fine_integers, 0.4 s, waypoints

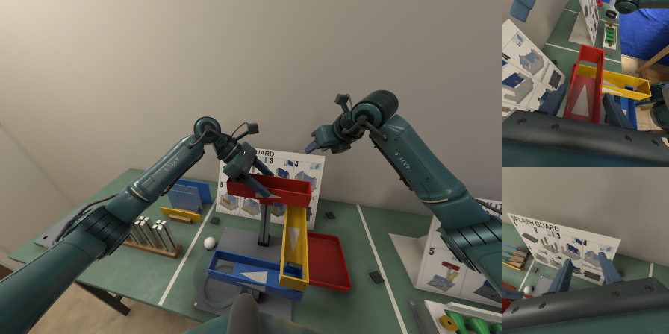R 575 -224 342, 62 16 -77, 24 -97 0, 48. L 464 -58 299, -19 -73 -66, -97 25 0, 68. Base. Camera 117 -3 605, 81 -2 -58, -3 -100 0
57488,-22417,34230,-28549,-3549,-10369,4789,46415,-5847,29897,14597,-18911,6615,6774,0,0,0

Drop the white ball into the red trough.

57489,-22405,34129,-28529,-3462,-10482,4789,45819,255,35544,16203,-18214,7147,6580,-7,-21,-1
